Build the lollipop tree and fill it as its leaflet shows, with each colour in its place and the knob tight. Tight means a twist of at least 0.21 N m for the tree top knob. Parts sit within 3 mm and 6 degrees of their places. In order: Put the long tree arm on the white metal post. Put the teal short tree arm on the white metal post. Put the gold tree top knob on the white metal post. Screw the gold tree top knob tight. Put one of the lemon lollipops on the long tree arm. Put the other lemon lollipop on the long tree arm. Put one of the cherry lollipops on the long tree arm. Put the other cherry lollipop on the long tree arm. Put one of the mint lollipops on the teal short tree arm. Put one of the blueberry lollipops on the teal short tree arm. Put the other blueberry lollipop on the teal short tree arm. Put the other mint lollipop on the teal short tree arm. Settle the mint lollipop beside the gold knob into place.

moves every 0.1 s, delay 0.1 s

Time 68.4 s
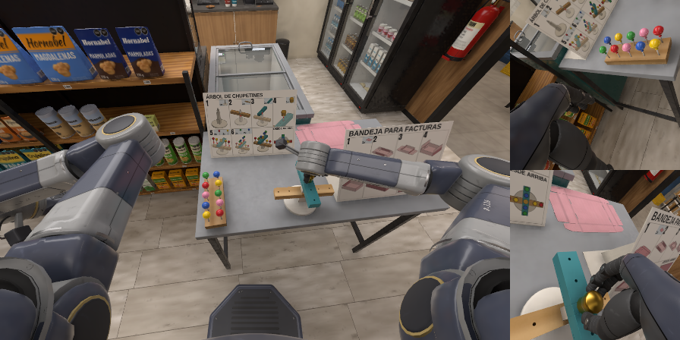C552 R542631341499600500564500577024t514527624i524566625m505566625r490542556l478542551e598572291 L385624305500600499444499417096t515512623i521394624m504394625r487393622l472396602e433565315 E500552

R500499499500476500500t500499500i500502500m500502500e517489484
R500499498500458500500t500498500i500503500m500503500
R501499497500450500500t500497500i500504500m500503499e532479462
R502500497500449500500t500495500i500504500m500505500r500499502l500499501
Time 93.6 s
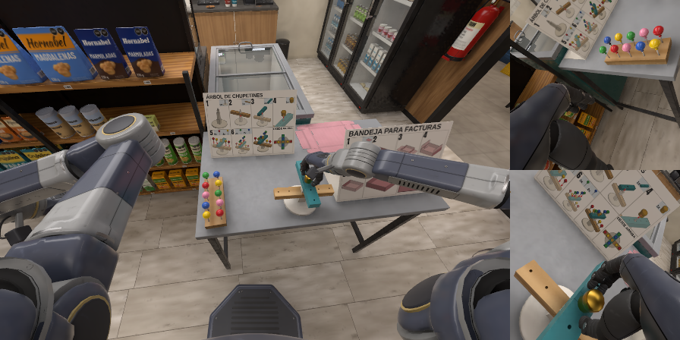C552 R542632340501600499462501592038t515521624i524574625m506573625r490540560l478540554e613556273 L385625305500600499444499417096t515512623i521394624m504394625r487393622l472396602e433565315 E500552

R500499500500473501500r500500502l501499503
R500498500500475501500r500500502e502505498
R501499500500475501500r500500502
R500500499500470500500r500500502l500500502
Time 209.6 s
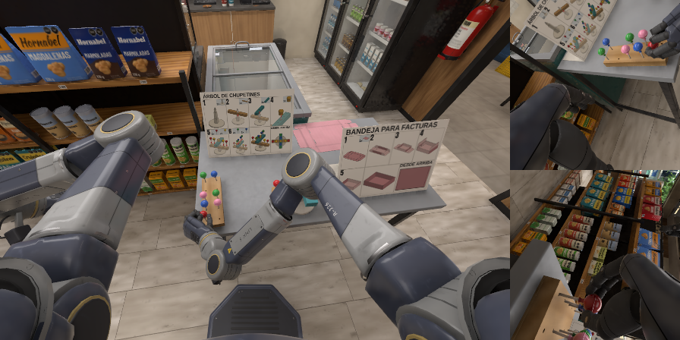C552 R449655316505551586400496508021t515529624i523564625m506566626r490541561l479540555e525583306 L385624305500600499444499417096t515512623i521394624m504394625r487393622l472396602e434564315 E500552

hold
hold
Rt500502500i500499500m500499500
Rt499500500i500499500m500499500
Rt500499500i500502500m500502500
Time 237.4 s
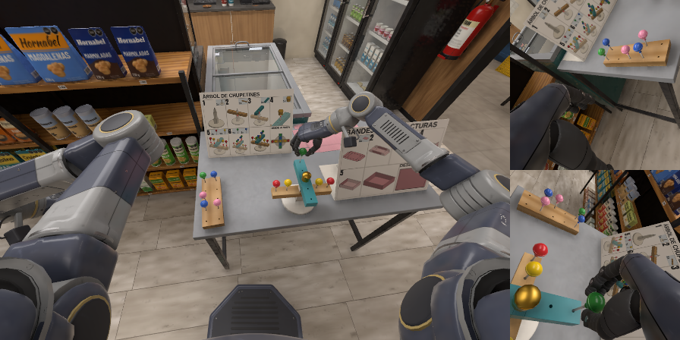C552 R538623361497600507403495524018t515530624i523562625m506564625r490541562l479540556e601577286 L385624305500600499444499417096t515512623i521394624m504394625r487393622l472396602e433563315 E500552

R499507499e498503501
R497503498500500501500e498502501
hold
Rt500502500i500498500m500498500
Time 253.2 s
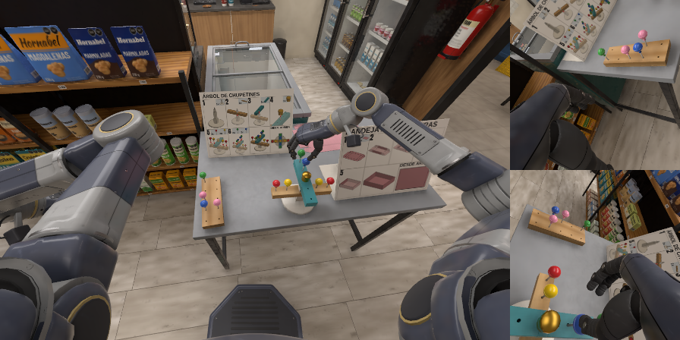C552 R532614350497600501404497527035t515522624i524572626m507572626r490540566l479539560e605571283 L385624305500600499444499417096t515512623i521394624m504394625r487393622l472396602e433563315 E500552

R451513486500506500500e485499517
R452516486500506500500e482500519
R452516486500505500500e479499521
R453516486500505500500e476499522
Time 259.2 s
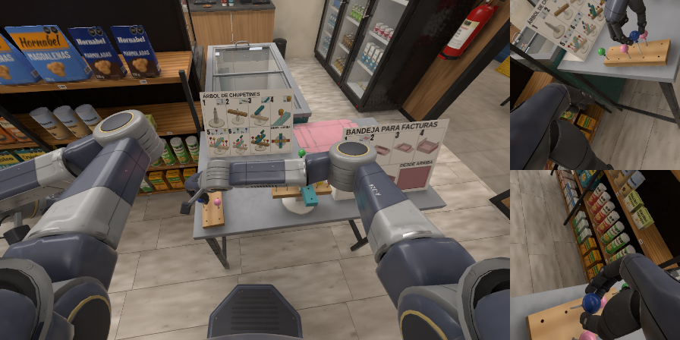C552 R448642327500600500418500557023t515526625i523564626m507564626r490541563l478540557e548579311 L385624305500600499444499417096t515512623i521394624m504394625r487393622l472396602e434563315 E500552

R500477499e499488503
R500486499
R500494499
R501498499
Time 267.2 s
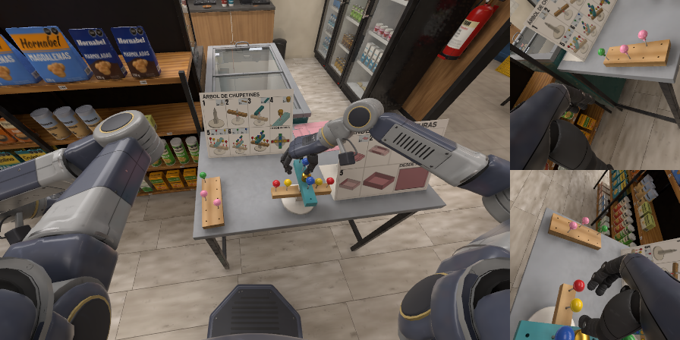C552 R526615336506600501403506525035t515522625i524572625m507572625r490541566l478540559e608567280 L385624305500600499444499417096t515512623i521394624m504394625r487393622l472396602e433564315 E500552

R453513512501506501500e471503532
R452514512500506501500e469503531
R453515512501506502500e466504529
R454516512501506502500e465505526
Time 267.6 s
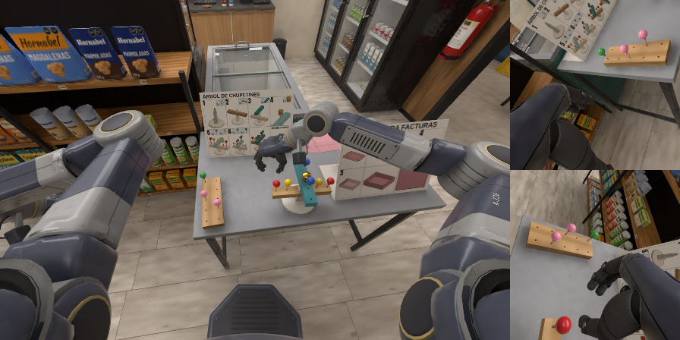C552 R505621342505600500406505534035t515522625i524572625m507572625r490541566l478540559e596566294 L385624305500600499444499417096t515512623i521394624m504394625r487393622l472396602e434563315 E500552

R454516512501506501500m500499500e463505524
R454517512501505501500e460507522
R454516512501505501500e459506519
R455516512501506501500e456506517
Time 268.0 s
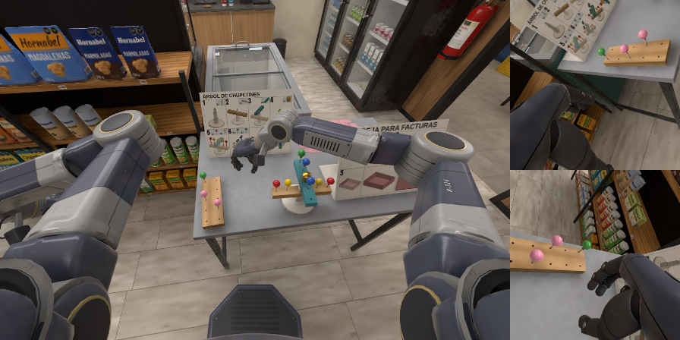C552 R485628348503600500409503541035t515522625i524572625m507572625r490541566l478540559e580568305 L385624305500600499444499417096t515512623i521394624m504394625r487393622l472396602e434563315 E500552

R455515513501506502500e454508514
R455516513501506502500e454509510
R454516513501506501500e450510507
R454516514501506501500e448510503
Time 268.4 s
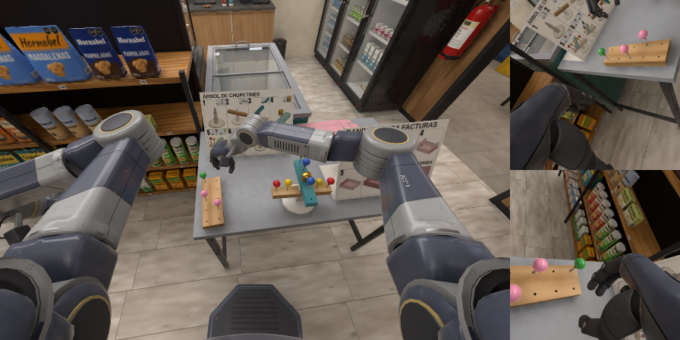C552 R465635354502600500413502549035t515522625i524572625m507572625r490541566l478540559e561571311 L385624305500600499444499417096t515512623i521394624m504394625r487393622l472396602e434563315 E500552

R456515513500506501500e447509499
R461514511501505501500e452509495
R469513509501504501500e460510492
R480513506501503501500e470507493
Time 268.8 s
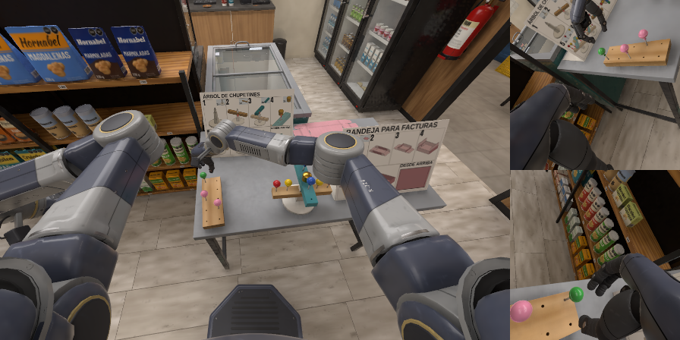C552 R446641360501600499417501556035t515522625i524572625m507572625r490541566l478540559e539574312 L385624305500600499444499417096t515512623i521394624m504394625r487393622l472396602e434563315 E500552

R490510502e482506495
R498504500
hold
hold
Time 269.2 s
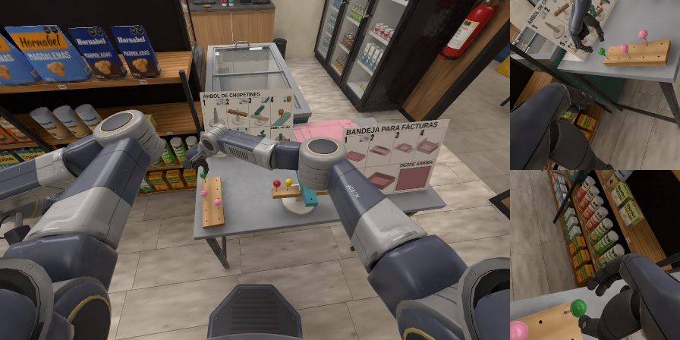C552 R441645362500600500418500557035t515522625i524572625m507572625r490541566l478540559e530577310 L385624305500600499444499417096t515512623i521394624m504394625r487393622l472396602e434563315 E500552

hold
hold
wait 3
R502505498
R501512498
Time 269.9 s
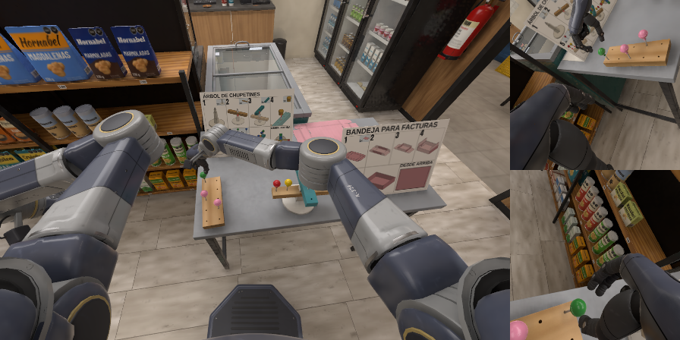C552 R441645362500600500418500557035t515522625i524572625m507572625r490541566l478540559e530577310 L385624305500600499444499417096t515512623i521394624m504394625r487393622l472396602e434563315 E500552

R501516498
R500516498
R501515498
R501513498
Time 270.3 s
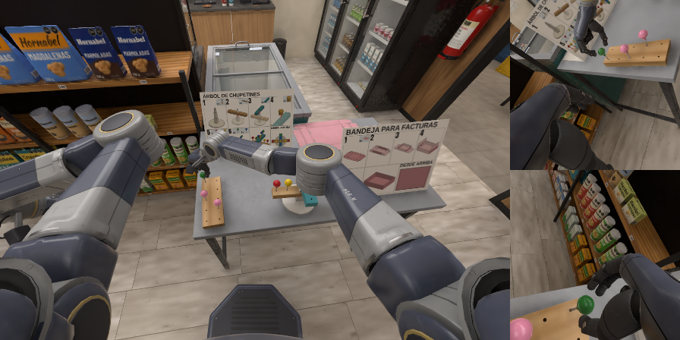C552 R441652361500600500418500557035t515522625i524572625m507572625r490541566l478540559e529581308 L385624305500600499444499417096t515512623i521394624m504394625r487393622l472396602e434563315 E500552

R501508499
hold
hold
R502498498
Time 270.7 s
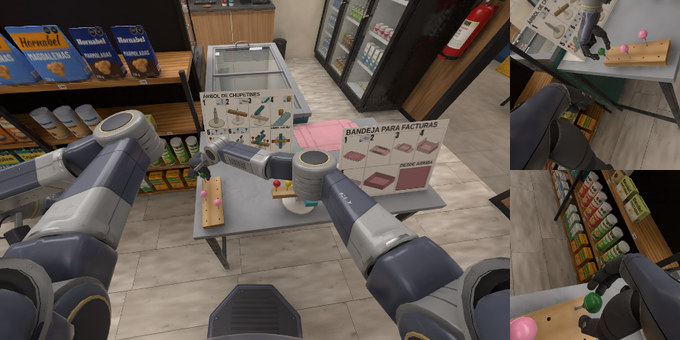C552 R441656361500600500418500557035t515522625i524572625m507572625r490541566l478540559e527583307 L385624305500600499444499417096t515512623i521394624m504394625r487393622l472396602e434563315 E500552

hold
hold
R501498499t500505500i500496500m500496500
R501498500i500495500
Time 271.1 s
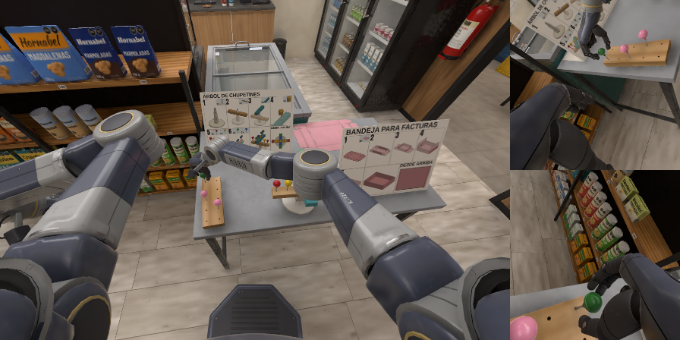C552 R441655361500600500418500557035t515522625i524572625m507572625r490541566l478540559e528583307 L385624305500600499444499417096t515512623i521394624m504394625r487393622l472396602e434563315 E500552

Rt500505500i500495500m500495500
Rt500505500i500495500m500495500
Ri500495500m500495500
R501499498t500503499i500499500m499500500
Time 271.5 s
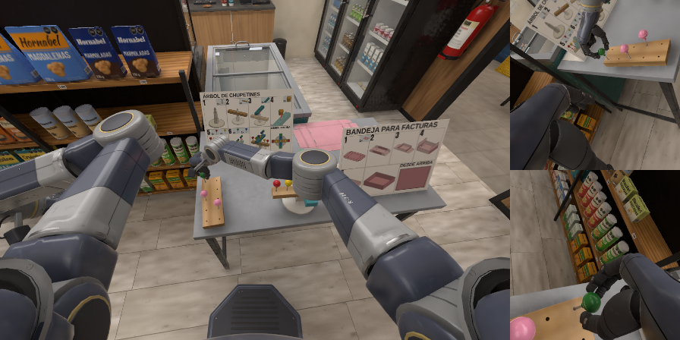C552 R441655362500600500418500557024t515527625i524567625m507566625r490541566l478540559e527583307 L385624305500600499444499417096t515512623i521394624m504394625r487393622l472396602e434563315 E500552

Ri500501500r500500498l501500499
Rl501500498
R501499498t500504499i500497499m500498499r500500498
R502499497
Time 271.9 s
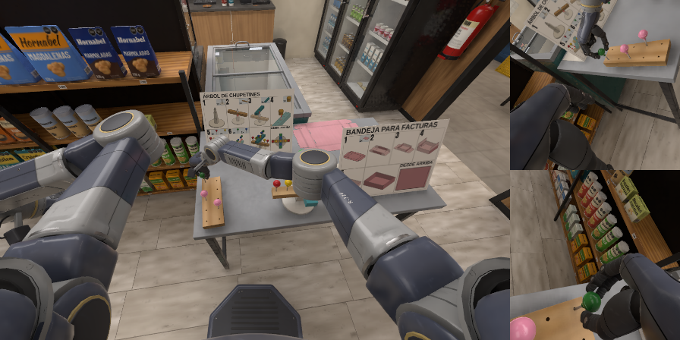C552 R441655362500600500418500557024t515528624i524567626m506567625r490541564l479540558e527583307 L385624305500600499444499417096t515512623i521394624m504394625r487393622l472396602e434563315 E500552

R502498496
hold
R501495498
R501493498
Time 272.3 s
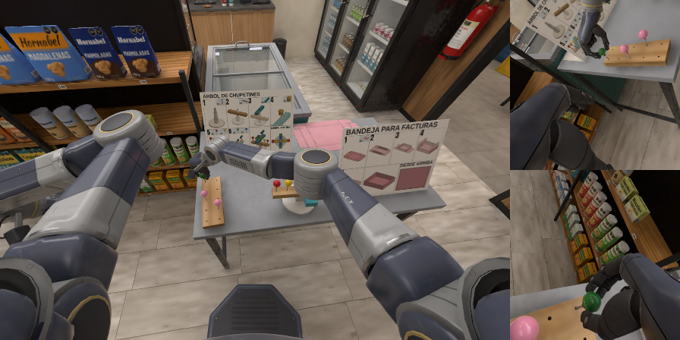C552 R441655361500600500418500557023t515528624i524566625m506566625r490540563l479540557e528583307 L385624305500600499444499417096t515512623i521394624m504394625r487393622l472396602e434563315 E500552

R502489498
R502484498e504490504
R502476499e505486505
R502469499e505483506
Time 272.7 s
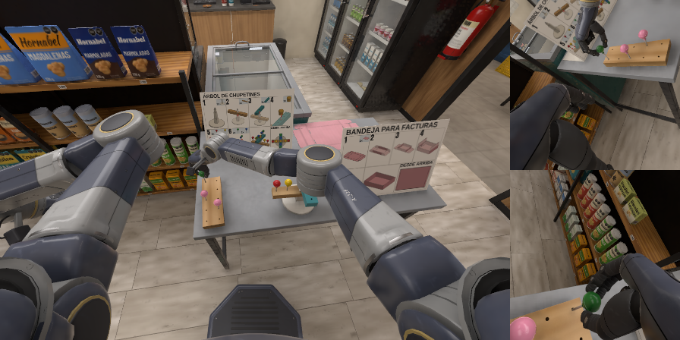C552 R442651361500600500418500557023t515528624i524566625m506566625r490540563l479540557e530580309 L385624305500600499444499417096t515512623i521394624m504394625r487393622l472396602e434563315 E500552

R501466498
R501467498
R501473499
R501481499
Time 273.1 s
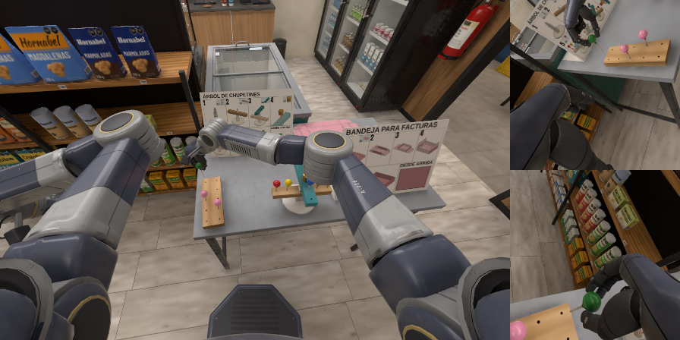C552 R442636361500600500418500557023t515528624i524566625m506566625r490540563l479540557e533571311 L385624305500600499444499417096t515512623i521394624m504394625r487393622l472396602e434563315 E500552

R501490499
hold
hold
hold
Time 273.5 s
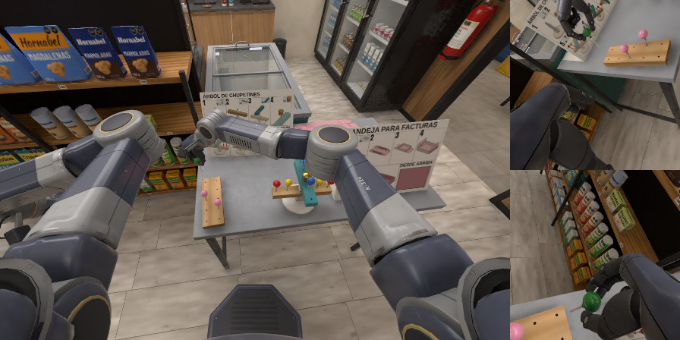C552 R442632361500600500418500557023t515528624i524566625m506566625r490540563l479540557e533570312 L385624305500600499444499417096t515512623i521394624m504394625r487393622l472396602e434563315 E500552

R510498494500499501500
R521496490500498501500
R532493488500496501500e538496504
R540491486500495500500e545494502
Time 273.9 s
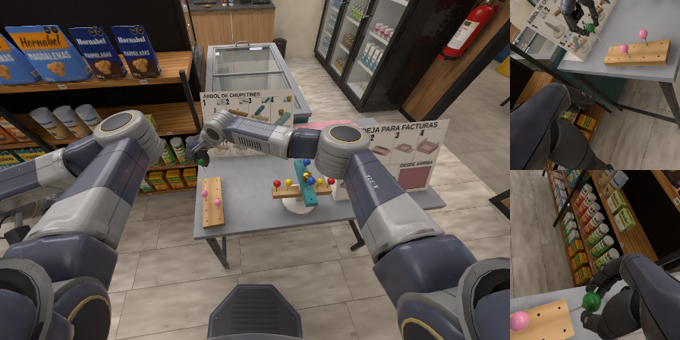C552 R447631358499600500417499556023t515528624i524566625m506566625r490540563l479540557e540570312 L385624305500600499444499417096t515512623i521394624m504394625r487393622l472396602e434563315 E500552

R546490483500495500500e549495499
R549490482500494500500e553497494
R550490482500494500500e552499490
R550490481500494500500e550501486
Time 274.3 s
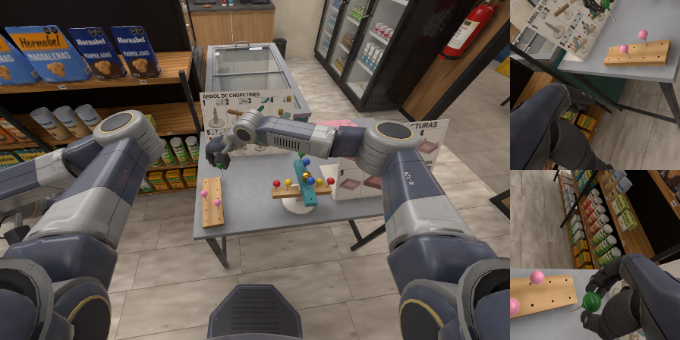C552 R469627350499600501412498548023t515528624i524566625m506566625r490540563l479540557e566568310 L385624305500600499444499417096t515512623i521394624m504394625r487393622l472396602e434563315 E500552

R550490480500494501500e549501482
R551491479499494501500e548500478
R550490480499494500500
R549489481500493500500
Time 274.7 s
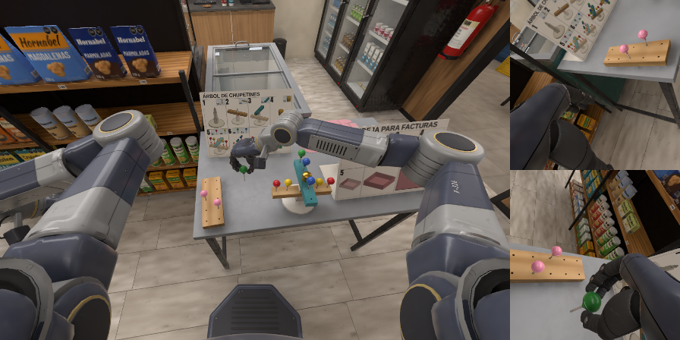C552 R488623343497600501409497541023t515528624i524566625m506566625r490540563l479540557e583568303 L385624305500600499444499417096t515512623i521394624m504394625r487393622l472396602e434563315 E500552

R548490481500493500500
R548490480499494500500e536502467
R550491481499494500500e535501463
R551491482500494500500e531503461
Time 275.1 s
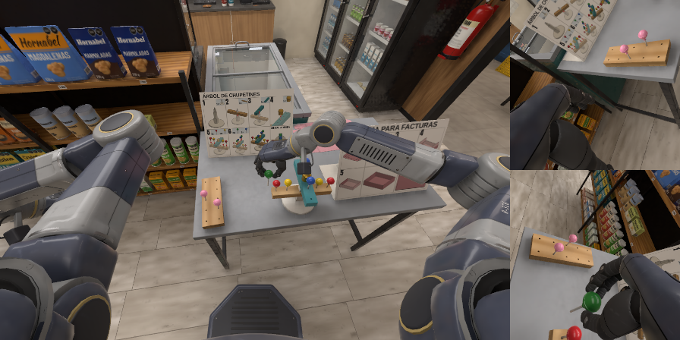C552 R509619334497600501405496532022t515528624i524566625m506566625r490540563l479540557e600569289 L385624305500600499444499417096t515512623i521394624m504394625r487393622l472396602e433563315 E500552

R551491481500494500500e527506459
R549492480500493500500e523506459
R546493481499494501500e518505462
R541495483499495500500e514504466
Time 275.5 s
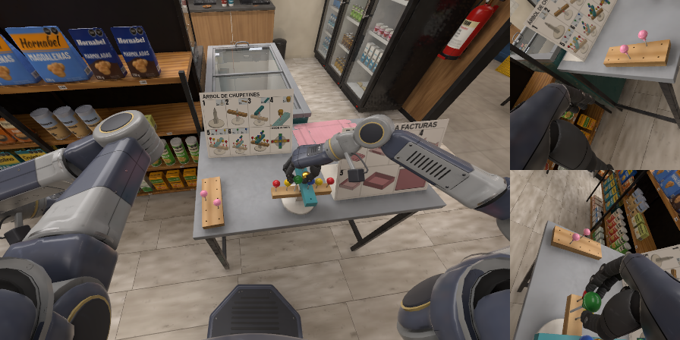C552 R532615325495600502403495523022t515528624i524566625m506566625r490540563l479540557e614572266 L385624305500600499444499417096t515512623i521394624m504394625r487393622l472396602e433563315 E500552

R530499488500496500500e508504476
R519503493500497500500
R510503497
hold
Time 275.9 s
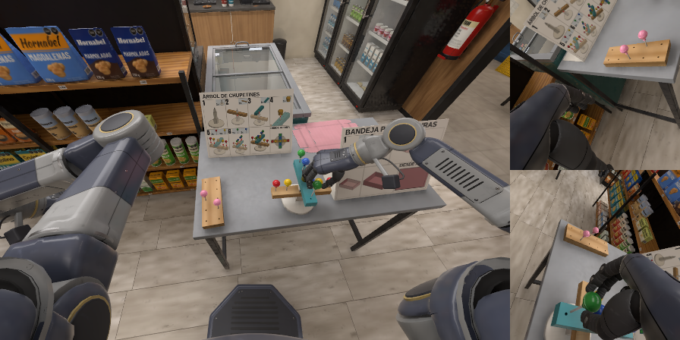C552 R541616322495600502402495519022t515528624i524566625m506566625r490540563l479540557e617573259 L385624305500600499444499417096t515512623i521394624m504394625r487393622l472396602e433563315 E500552

hold
hold
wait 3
R499500499
hold
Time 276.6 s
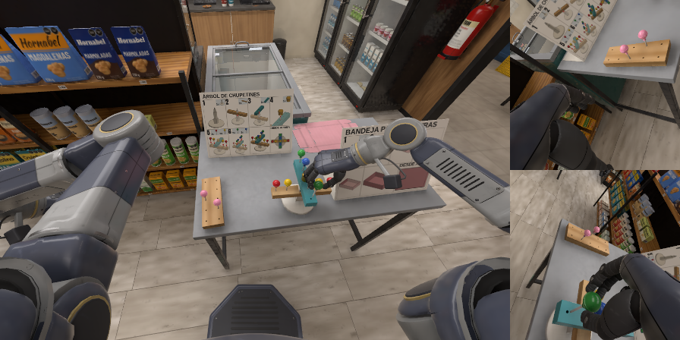C552 R542616322495600501402495519022t515528624i524566625m506566625r490540563l479540557e617573259 L385624305500600499444499417096t515512623i521394624m504394625r487393622l472396602e433563315 E500552

hold
hold
R500500498500500501500
R501501497
R501503498500500501500
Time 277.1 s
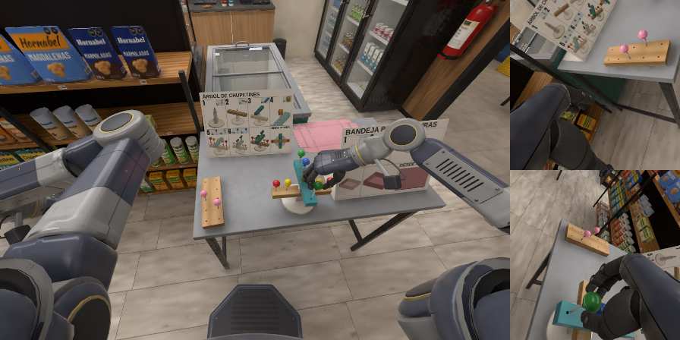C552 R542616322495600501402494519022t515528624i524566625m506566625r490540563l479540557e617574258 L385624305500600499444499417096t515512623i521394624m504394625r487393622l472396602e433563315 E500552

R500504499
R500503499
hold
hold
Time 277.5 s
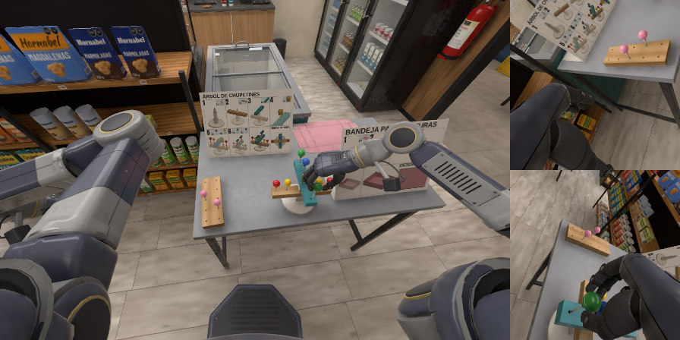C552 R542618322494600501402494519022t515528624i524566625m506566625r490540563l479540557e617575258 L385624305500600499444499417096t515512623i521394624m504394625r487393622l472396602e433563315 E500552

hold
R499501499
R499502500
R498504501
R498504501
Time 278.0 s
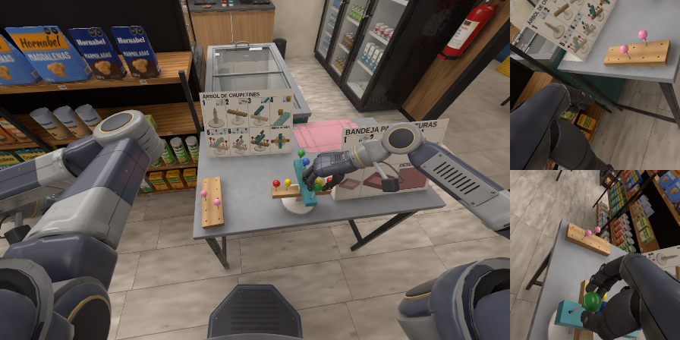C552 R542618322494600501402494519022t515528624i524566625m506566625r490540563l479540557e617576258 L385624305500600499444499417096t515512623i521394624m504394625r487393622l472396602e433563315 E500552

hold
hold
R500500498
hold
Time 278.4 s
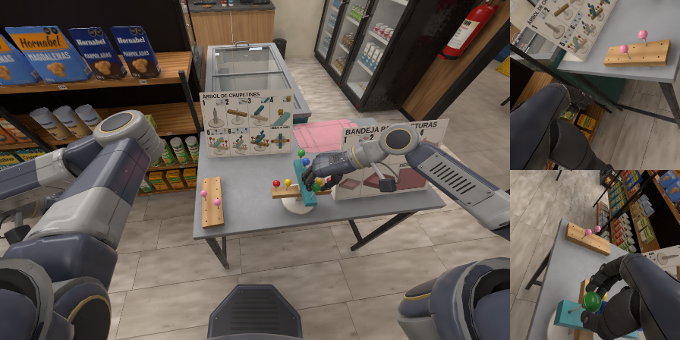C552 R541619322494600501402494519022t515528624i524566625m506566625r490540563l479540557e616576258 L385624305500600499444499417096t515512623i521394624m504394625r487393622l472396602e433563315 E500552

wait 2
R500500499
R500502499
R500504498
R500506498
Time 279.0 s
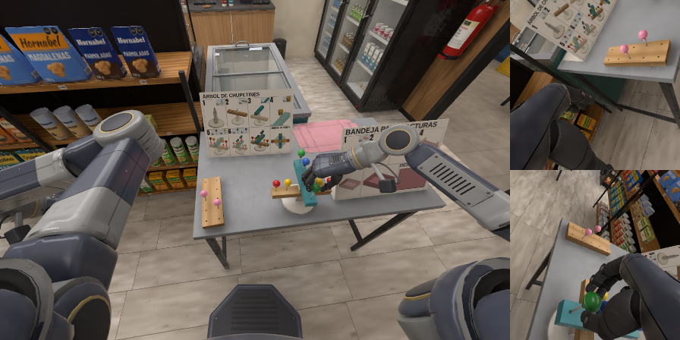C552 R541620322494600501402494519022t515528624i524566625m506566625r490540563l479540557e616577258 L385624305500600499444499417096t515512623i521394624m504394625r487393622l472396602e433563315 E500552

R500507498
R500508499
R500506499
R499503499
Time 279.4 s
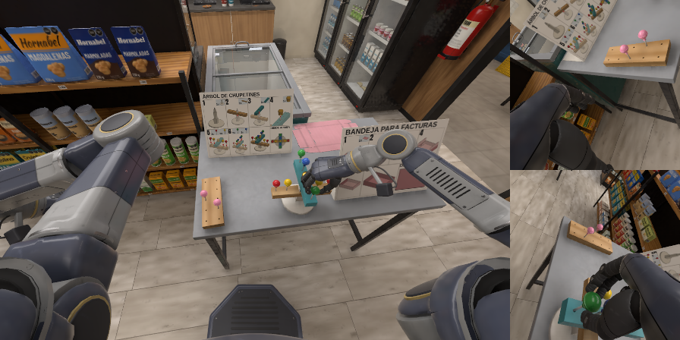C552 R541624322494600501402494519022t515528624i524566625m506566625r490540563l479540557e616579257 L385624305500600499444499417096t515512623i521394624m504394625r487393622l472396602e433563315 E500552

R498501499
hold
hold
hold
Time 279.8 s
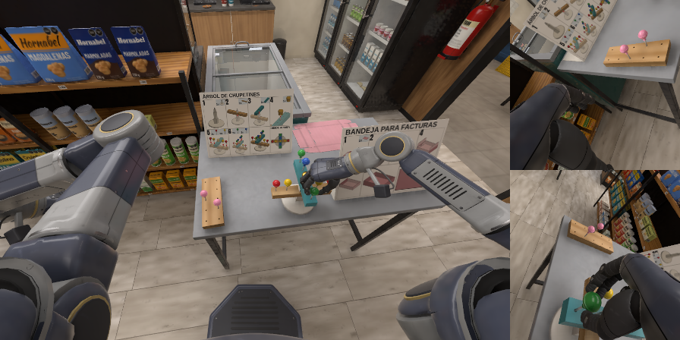C552 R541624322494600501402494519022t515528624i524566625m506566625r490540563l479540557e616579258 L385624305500600499444499417096t515512623i521394624m504394625r487393622l472396602e433563315 E500552

Rt501501500i500499500m500499500
Rt500499500i500501500m500501500
Rt500498500i500502500m500502500
Rt500497500i500503500m500503500
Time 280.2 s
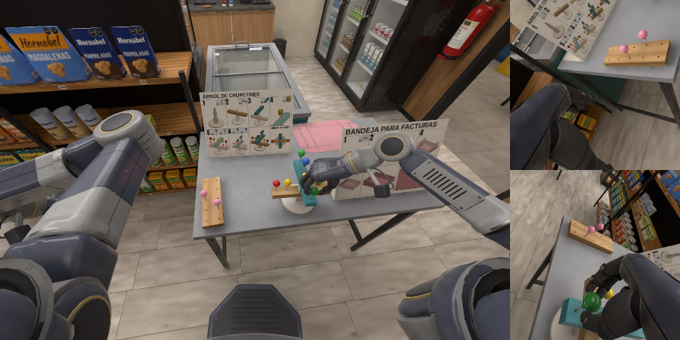C552 R541624322494600501402494519024t515527624i524567625m506566625r490540563l479540557e616579258 L385624305500600499444499417096t515512623i521394624m504394625r487393622l472396602e433563315 E500552

Rt500496500i500504500m500504500
Rt500496500m500504500r500500501l500500501
Rr500500502
Rt500498500l500500502
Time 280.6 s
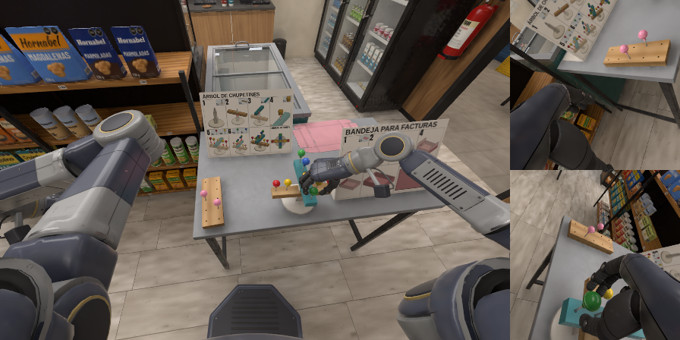C552 R541624322494600501402494519033t515523624i524571625m506571625r490540564l479540558e616579258 L385624305500600499444499417096t515512623i521394624m504394625r487393622l472396602e433563315 E500552

R500495499i499501500e501493503
R500487500r500500501
R502479500
R505474499
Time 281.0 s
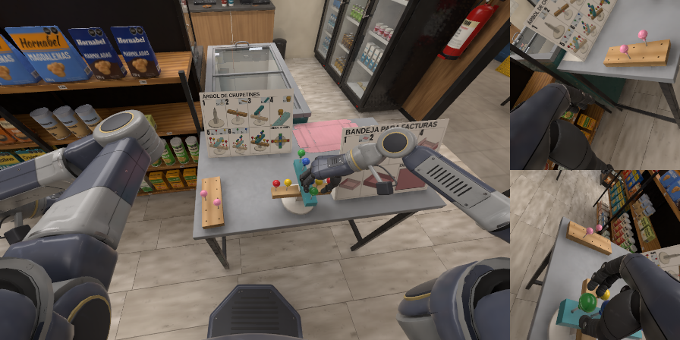C552 R541620322494600501402494519035t515522624i523572625m506572625r490540566l479540559e616577258 L385624305500600499444499417096t515512623i521394624m504394625r487393622l472396602e433563315 E500552

R513476499500503500500
R524483500499508499500e507489484
R535488501499512499500e507490478
R542489502499515499500e506491475
